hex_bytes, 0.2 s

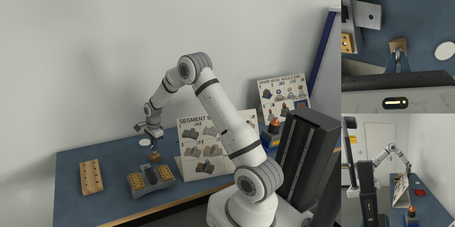R -88 720 973, -1 100 1, -59 -1 81, 9. Base. Camera 806, 0 47 88, 100 0 0

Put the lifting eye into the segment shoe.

8937DF75B7FD7FF8A3FF0800800800
